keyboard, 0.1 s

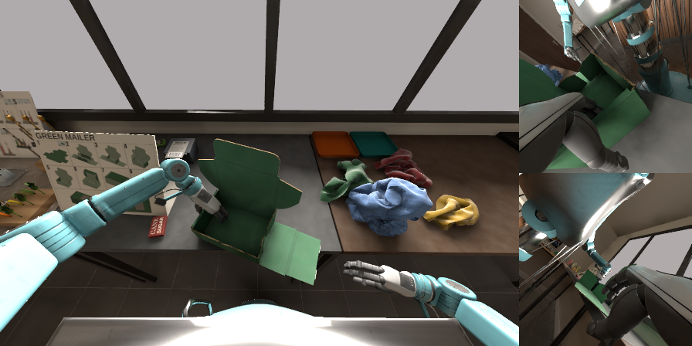R 277 580 109, -72 64 25, -61 -77 21, 54, tips 15 13 125, 21 81 126, 4 81 125. L -174 579 297, -9 99 4, -94 -10 34, 68, tips 15 -2 125, 21 -86 125, 5 -84 125. Base. Head 0 49. Camera 1453, 0 75 66, 100 0 0

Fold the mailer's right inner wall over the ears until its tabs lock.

L> f3 w1 z24 index 0 -2 0 middle 0 -2 0
